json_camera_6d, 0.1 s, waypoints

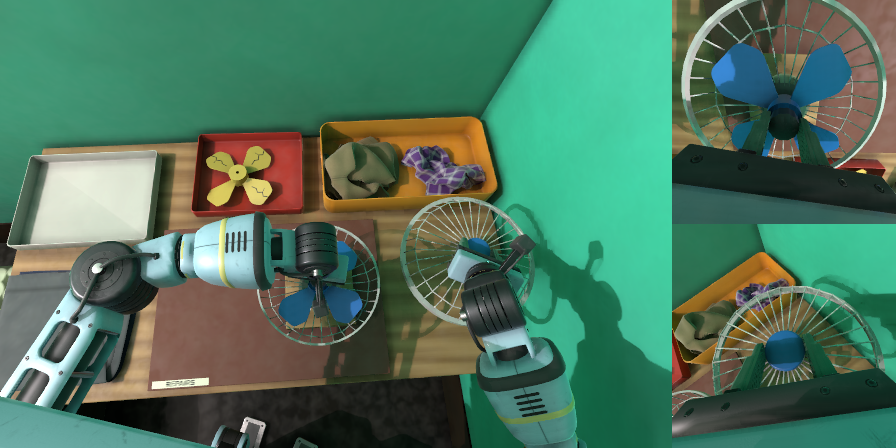R 277 51 720, 25 -34 91, 92 37 -11, 50. L -37 117 789, -3 37 93, -99 -14 3, 36. Base. Camera 1729, 3 -37 -93
{"right": {"position": [0.277, 0.051, 0.720], "rotation": [0.300, -0.865, -0.401, 0.921, 0.372, -0.114], "gripper": 0.050}, "left": {"position": [-0.037, 0.117, 0.789], "rotation": [-0.139, 0.917, -0.373, -0.990, -0.139, 0.028], "gripper": 0.036}, "base": [0.000, 0.000, 0.000]}

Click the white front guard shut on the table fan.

{"right": {"position": [0.276, 0.050, 0.720], "rotation": [0.299, -0.866, -0.401, 0.922, 0.371, -0.113], "gripper": 0.039}, "left": {"position": [-0.037, 0.116, 0.790], "rotation": [-0.194, 0.908, -0.371, -0.981, -0.190, 0.048], "gripper": 0.027}, "base": [0.000, 0.000, 0.000]}
